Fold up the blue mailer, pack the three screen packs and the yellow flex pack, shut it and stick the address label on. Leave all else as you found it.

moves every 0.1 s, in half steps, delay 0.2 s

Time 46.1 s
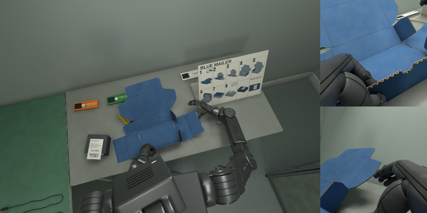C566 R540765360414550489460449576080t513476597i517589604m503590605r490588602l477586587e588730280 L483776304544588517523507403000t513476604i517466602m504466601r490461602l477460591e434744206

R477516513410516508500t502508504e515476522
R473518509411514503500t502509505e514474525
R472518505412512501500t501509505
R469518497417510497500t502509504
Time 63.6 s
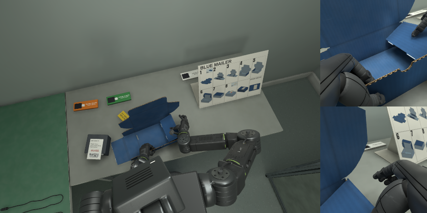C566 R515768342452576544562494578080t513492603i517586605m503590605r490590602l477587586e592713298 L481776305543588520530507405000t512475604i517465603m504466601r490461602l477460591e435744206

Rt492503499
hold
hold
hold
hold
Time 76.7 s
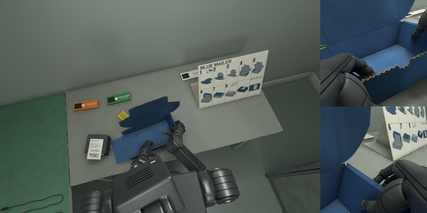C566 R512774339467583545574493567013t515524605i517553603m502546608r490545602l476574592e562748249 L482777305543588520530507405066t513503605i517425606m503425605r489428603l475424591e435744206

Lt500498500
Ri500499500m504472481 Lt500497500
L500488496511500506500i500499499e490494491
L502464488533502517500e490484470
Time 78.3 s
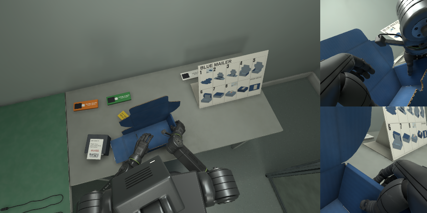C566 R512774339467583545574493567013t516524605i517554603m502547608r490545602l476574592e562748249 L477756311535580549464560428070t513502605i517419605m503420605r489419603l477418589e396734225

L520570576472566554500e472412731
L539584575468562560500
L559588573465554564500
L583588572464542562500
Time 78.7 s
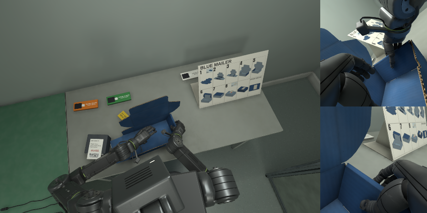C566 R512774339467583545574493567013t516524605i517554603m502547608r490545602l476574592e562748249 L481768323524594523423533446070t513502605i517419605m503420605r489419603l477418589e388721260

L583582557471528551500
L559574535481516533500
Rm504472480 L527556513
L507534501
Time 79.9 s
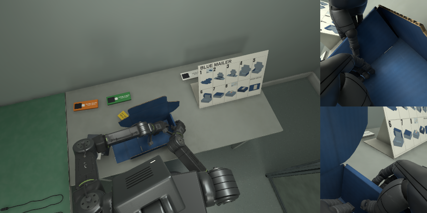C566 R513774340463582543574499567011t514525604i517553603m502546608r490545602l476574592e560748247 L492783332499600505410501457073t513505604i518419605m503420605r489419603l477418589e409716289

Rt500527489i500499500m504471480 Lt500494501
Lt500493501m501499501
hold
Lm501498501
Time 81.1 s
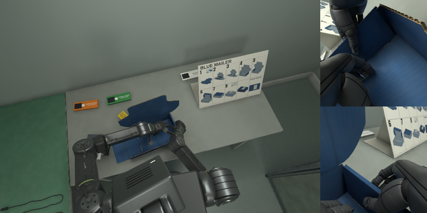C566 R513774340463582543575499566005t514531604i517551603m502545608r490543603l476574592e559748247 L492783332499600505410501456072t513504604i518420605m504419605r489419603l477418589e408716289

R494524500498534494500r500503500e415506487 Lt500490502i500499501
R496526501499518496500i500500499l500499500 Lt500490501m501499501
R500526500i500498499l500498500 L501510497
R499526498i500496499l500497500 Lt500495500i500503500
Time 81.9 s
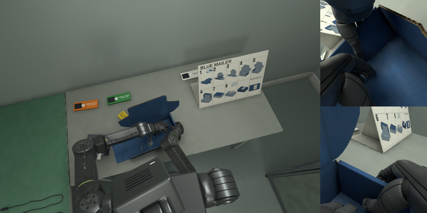C566 R513778340476586546586497550007t514528604i517550603m502548608r490547603l476569592e545749245 L492783332499600505410501456069t512502605i518422605m503419605r489419603l477418589e409716289

Ri500495499l501496500 Lt501493501i500501501
Rt499502499i500494498l501495500 Lt501496501i501500500m501500500
Rm501497498l500496500 Lt501497501i500499500m500499500
R499524503i500501500m502490495r500496500l501500500 L499508503t501499500i501498499
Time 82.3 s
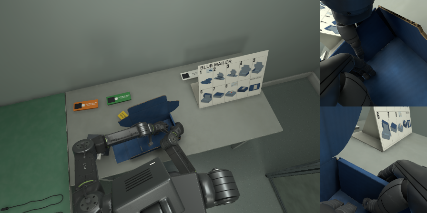C566 R513778339477587543586498550007t514529603i517549604m502548609r490547603l476563592e544749246 L492783331499600505410501457066t511500605i517423606m503422605r489419603l477418589e409716289

R499514503t500514495i500496499m502487494r500495500l501496500 L493492505m500499500
R499504503t502525489i500490497m502485493l501491499 L483476507t501498500
R498502501t503528486i499487495m501484492r501494497l500485499 L462468498i500499500
Rr501493497l500485500 L445468486t500503500i500498500m500499500
Rt503528485i499489495 L451482481
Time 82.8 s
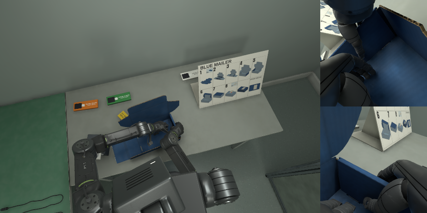C566 R513778339477587543587498550004t514530603i518548604m506546608r489545604l477556592e544750245 L491781332499600505410501457066t512499605i518421605m503421605r489419603l477418589e406714289

Rr501495497
R496506501r501494497 L490498496
L497500499
hold
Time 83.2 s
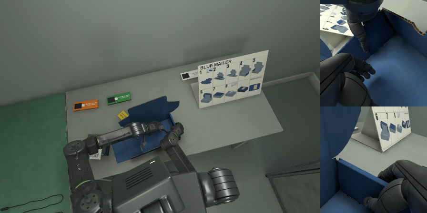C566 R513778339477586545587497550003t513531603i517548604m506546608r490544603l476543592e545749245 L484778330499600505410502457070t512502605i518420605m503420605r489419603l477418589e400712286

hold
B499497501
B496488503
B491474506
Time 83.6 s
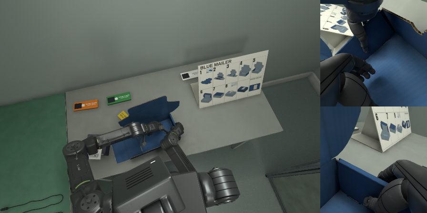C566 R513778339477586545587497550003t513531603i517548604m506546608r489544603l476543592e545749245 L484778330499600505410502456070t512502605i518420605m503420605r489419603l477418589e400712286

Rr501496498 B486462508
B483452510
Rt500527486i500487495r500498499 B481445512
Rt497521491i501492497m499488494r500499500 B479442513
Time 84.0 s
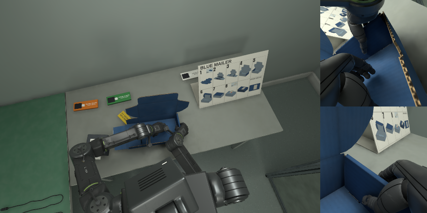C566 R525779338475585547586497551003t517531603i517548604m506545607r490540601l477543592e561749243 L497778327499600505411501454070t512502605i518420605m503420605r489419603l477418589e415712282

Rt497522490i500491497 B480444512
Rt496519491i500493497m498489494 B482449511
Rt496521491i500494498 B484457510
Rt497522489i500494497 B488467508
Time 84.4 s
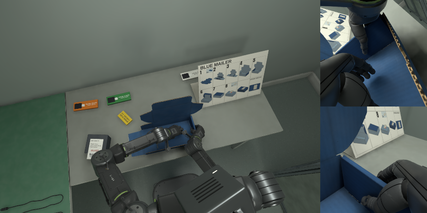C566 R547778335473584547584497554004t517530604i517547604m507545607r490540601l477543592e585749241 L519778323498600505413501451070t512502605i518420605m503420605r489419603l477418589e437712274

Rt498525488i500491497 B493479504
Rt497523489i500492497
Rt497524489i500491497r500498499
Rt496522489
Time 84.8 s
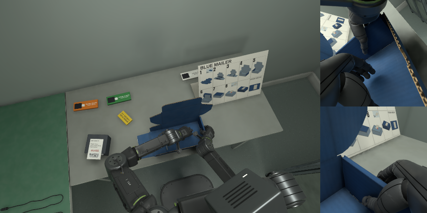C566 R556778334472584547583497556003t516530603i518548604m502544607r490540601l477543592e595749241 L528778322498600505413501450070t512502605i518420605m503420605r489419603l477418589e447712272

Rt497525488i499490496m502489495
Rt496523489i499491496m502490495
Rt496524489
Rt495520491i500493497m499491496
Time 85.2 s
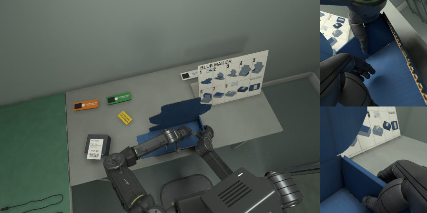C566 R555778334472584547583497556003t516530603i517548604m505545607r490540601l477543592e595749241 L527778322499600505413501450070t512502605i518420605m503420605r489419603l477418589e447712272

Rt495521490
Rt495521491
hold
Rt495520491
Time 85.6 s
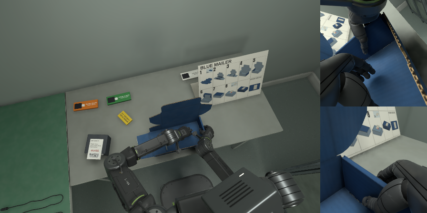C566 R555778334472584547583497556004t515530604i518549604m503544607r490540601l477543592e595749241 L527778322499600505413501450070t512502605i518420605m503420605r489419603l477418589e447712272

Rt495523489i499491497m501490495
Rt496526487i499490496m501489495r501497499
Rt497518493i500493498m500493497r500498499 L496500491500504500500
Rt499504498i501499499m500498499r500499500 L478502466497516499500
Rt500499500i501501500m499501500r500501500l500501500 L461504440495528498500
Rt500499500i500502500m500502500r500502500l500502500 L448506424492536497500
R499498498t499499500i500502500m500502500r500503500l500503500 L451506421491532495500
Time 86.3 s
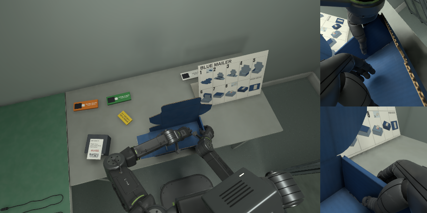C566 R555778334472584546583497556006t516528604i518549604m504545607r490540601l477543592e595749241 L524779318499600504410501456070t512502605i518420605m503420605r489419603l477418589e444710270

Rt499499500i500502500m500502500r500503500l500503500 L471504434494518496500
Rt499499500i500502500 L496502448497502497500
Ri500501500 L513500458498490501500
L523500465498484501500
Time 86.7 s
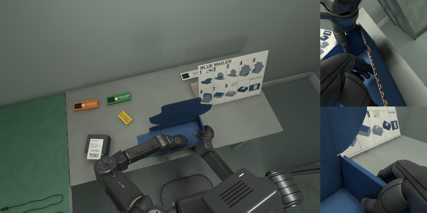C566 R555778334472584546583497556010t516527604i518551604m504547608r490543601l477546592e595749241 L518780307502600501405502468070t512502605i518420605m503420605r489419603l477418589e437707265

Ri500498500 L526500468500482500500
R502500499i500497500 L527500472500480500500t501499499e506532478
Rt500502499i500496500 L526500474500478500500e509532479
Rt500503499i500496500 L524498480500480500500
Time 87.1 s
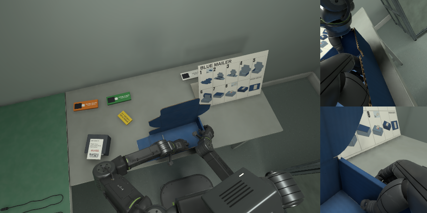C566 R554778334472584546583497556012t515524604i518551604m504548608r490543601l476547592e595749241 L521780302502600500408502460070t512503605i518420605m503420605r489419603l477418589e437711261

Rt500505499 L517498484t502500500
Rt500507498 L508500503503490501500
Rt500509498 L491502542509482505500
Rt500510497 L480508568513474510500
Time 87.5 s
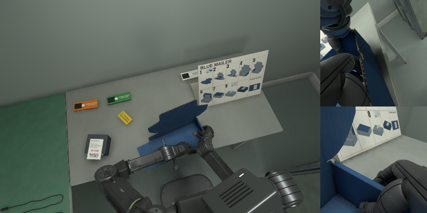C566 R554778333471584546583498556014t515521605i518547604m504548608r490543601l476547592e595749241 L524780299502600500413501451070t511502604i518420605m503420605r489419603l477418589e438715259

Rt500510497 L481524559
L489534532507488506500t499500500
Rt501508498 L496528512
hold
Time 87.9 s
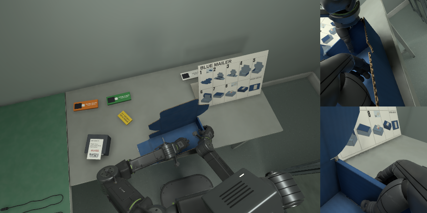C566 R555778334472584546583497556009t515526603i518547604m504548608r490543601l476547592e595749241 L522782308497600505418501442070t514502604i518420605m503420605r489419603l477418589e441717259

L497512499
Lm500498500
Ri499499499 Lt499499501
hold
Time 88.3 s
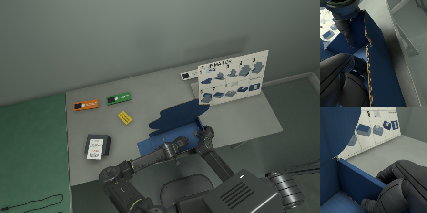C566 R555778333472584546583497556008t515526603i518547604m504548608r490543601l476547592e595749241 L522783308497600506419501441070t513503604i518420605m504421605r489419603l477418589e441718259

R500480500509500507500t500501499i500507500m500508499r500509500l501506500 Lm499497501
R496452501519496516500t498494501i500516501m500519500r500515501l501517500 Lt499499500i499499500
R498434505526478517500t497486501i500521501m500522499r500519501l500518500
R503430512528456510500t497483501i500515501m500514498l500516500
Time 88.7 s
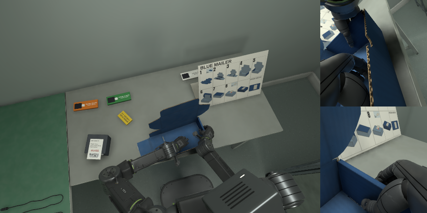C566 R554776334469582549582498556016t515525603i518553604m504555607r490550602l477553592e596749240 L522783308497600506419501441070t513502605i518420605m504420605r489419603l477418589e441718259

R509434516529438501500t499489501m500505498r500510500l500510499
R512436519528430495500t500495500r500507500 Lt499499500i501501500
R519450525526428507500
R529466534524430527500e668434564 Lt499498500m500497500
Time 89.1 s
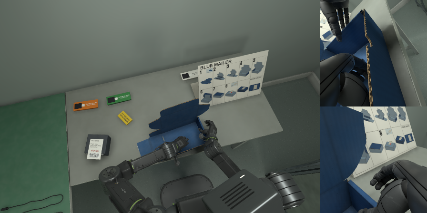C566 R555763336450572548559488580045t513510605i518568605m504568605r490567602l477570592e612747242 L522783308497600506419501441071t513503604i517419605m503420605r489419603l477418589e441718259

R541478544517434536500e692390608
R557484551508438536500e689354638
R566490558500438528500e655338645
R569494576492432518500e605332654
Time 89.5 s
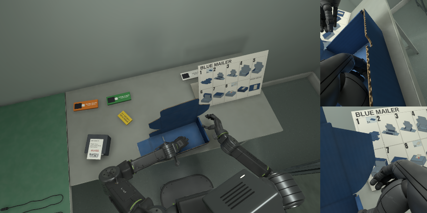C566 R558759342426558534532487594045t513510604i518568605m504568605r490568602l477570591e641733257 L522783308497600506419501441071t513503604i518419605m503420605r489419603l477418589e441718259

R560494597489428511500
R530490617486430508500e491392661 Lt498497501m499497501
R489488629483436507500e435448651 Li499500501
R445486604484446504500e407492623 Lm499496501
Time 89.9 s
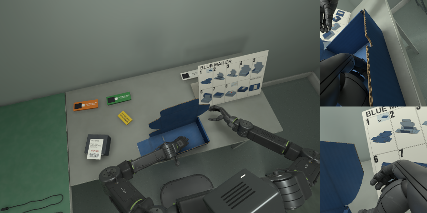C566 R565758354414550500495492600045t513510604i518568605m504568605r490568602l477570591e652711282 L522783308497600506419501441071t513503604i518420605m503420605r489419603l477418589e441718259

R409486564486458501500e403518591 Li499499500
R420488510491474499500e441518545
R458490470495486498500
R495492444 Lt498496500
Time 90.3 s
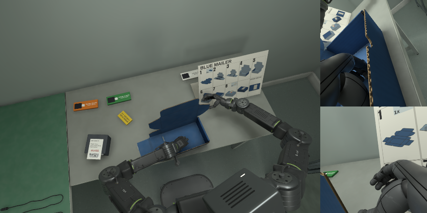C566 R555756366416547473469499595045t513510604i518568605m504568605r490568602l477570591e638711299 L522783308497600506419501441071t513503605i517420606m503419606r489419603l477418589e441718259

R512492437 Li501500500m500497500
R509494436500500500500
R496492437t500499500
R481494443
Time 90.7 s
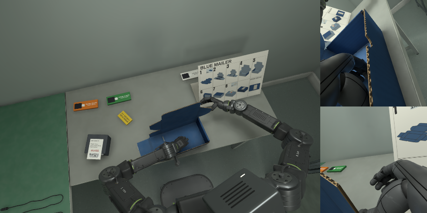C566 R555755356417547471467500594043t512512604i518568605m504568605r490568602l477570591e644710295 L522783308497600506419501441071t513503604i517419606m503419605r489419603l477418589e441718259

R465496451t501497500
R450498466t502494501
R438500480t503493501 Lt498495500
R432502482t504493501
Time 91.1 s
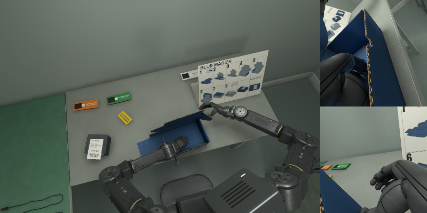C566 R551754349417547471467500594041t510514604i518568605m504568605r490568602l477570591e646708293 L522783308497600506419501441071t513503604i517419606m503419605r489419603l477418589e441718259

R431504478t505495500
R446502478t505497500 L497512499t498494501
Rt505500500
Rt503502500
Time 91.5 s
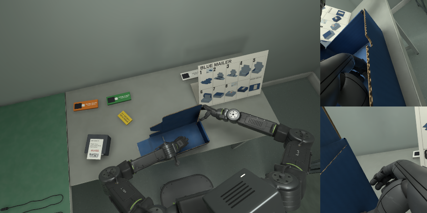C566 R541755346417547470466500594049t513506604i518568605m504568605r490568602l477570591e642709297 L522783308497600506419501441072t513503604i518419605m503419605r489419603l477418589e441718259

R495500498t502503500
Rt501504500 Li500501499
Rt500505500
R496500501t499501500i500496500m500496500r500496500l500495500 Lm500498501
R491500504t498500500i500495500m500495500r500495500l500494500 Lt498494501
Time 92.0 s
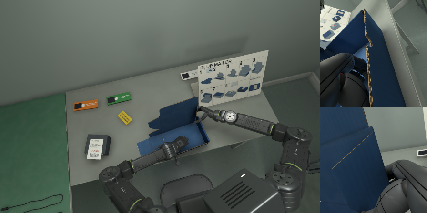C566 R539755345417547470466500594049t515507604i518568605m504568605r490568602l477570591e641708298 L522783308497600506419501441071t513503604i518419605m503419605r489419603l477418589e441718259

R485500506i500495500m500495500r500495500l500494500 Li500500501
R481500506i500495500m500495500r500495500l500494500
R483500505i500496500m500495500r500494500l500494500 Li500500501
R486500503i500496500m500495500r500494500l500494500 Lt498493501m500499501
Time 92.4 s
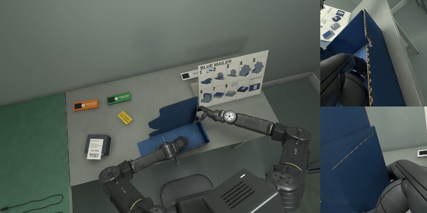C566 R538755346417547470466500594045t513505604i517563605m504563605r490563602l477564591e640708300 L522783308497600506419501441071t513503604i518420605m503419605r489419603l477418589e441718259

Ri500496500m500495500r500494500l500495500
Ri500496500m500495500r500494500l500495500
Ri500496500m500495500r500494500l500495500
Ri500496500m500495500r500494500l500495500
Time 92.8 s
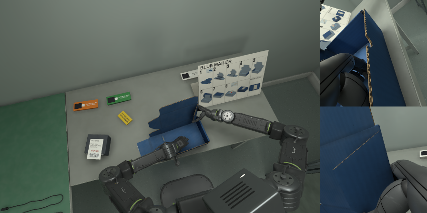C566 R536755346417547470467500594040t512505604i517558605m504557605r490556602l477557592e639708301 L522783308497600506419501441071t513502605i517420606m503419605r489419603l477418589e441718259

Ri500496500m500495500r500494500l500495500
Rt501505500i500499500m500499499r500498500l500498500
Rt501520499i500494498m500497498r500498499 Li500499499
Rt503533495i500488496m500494497
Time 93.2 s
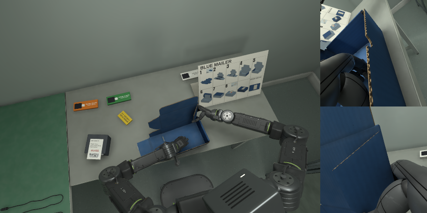C566 R536755346417547471467500594037t512504604i517555605m504553606r490550603l476551592e639708301 L522783308497600506419501441071t513503605i518420606m503419605r489419603l477418589e441718259

Rt503537491i499484494m500491496r500496498
Rt503529492i499484494m500491496r501493497 Lt498492500m500499500
Rt501519492i499481493m501485495r500496499l501495500
Rt501512495i500485495m500492498r500498500l500495500
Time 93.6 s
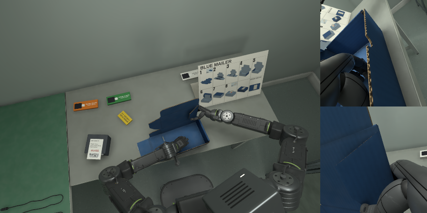C566 R535755346417547471467500594004t514531601i517548603m504548603r490547601l476551592e639708301 L522783308497600506419501441071t513502605i518419605m503419605r489419603l477418589e441718259

Rt500505498i500495498m499497499r500501500l500498500 Li500501501
Rt500502499i500503499m498503499r500502500l500504500 Lt497492501m500500501
Rt500501499i499504499m499504499r500503500l500506500
Rt500499500i500504500m500504500r500503500l500506500
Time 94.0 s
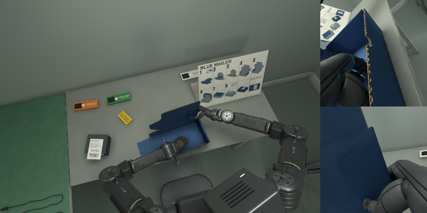C566 R536755346417547471467500594005t514528602i518546604m504546604r490547601l476548592e639708301 L522783308497600506419501441071t513502604i518419605m503418605r489419603l477418589e441718259

Ri499503500m499503500r500504500l500504500 Lm501501501
Rt500495501i500507501m500507501r500507500l500507500
R500500500t499484502i500516501m500513501r500517501l500512500
Rt499475502i500521502m500519502r500521501l499519500
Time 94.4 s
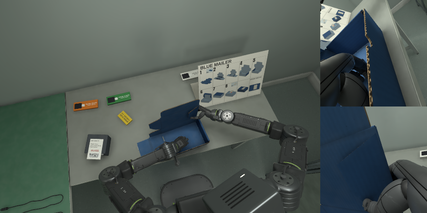C566 R536755346417547471467500594013t514526602i517553604m504552603r490552601l476555592e639708301 L522783308497600506419501441071t513502604i517419606m503419605r489419603l477418589e441718259

Rt500471500i500521501m500521501r500519501l500519499
Rt500473497m500516500r500514500l501513498
Rt501482497m500509500r500508500 Lm500501501
R504500500t502490498i501502500l501502499
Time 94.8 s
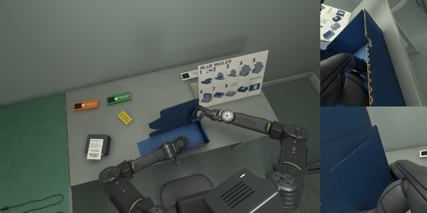C566 R536755346417547470467500594061t513499604i517574606m504572605r490573602l476576591e639708301 L522783308497600506419501441071t513503604i518419606m503419605r489419603l477418589e441718259

R545496499t503498499 Lt497491502
R595494501t500503501e556498445
R636486510t499507502e571490431
R649482518503498501500t498511503e568490428 L497512499t497491501
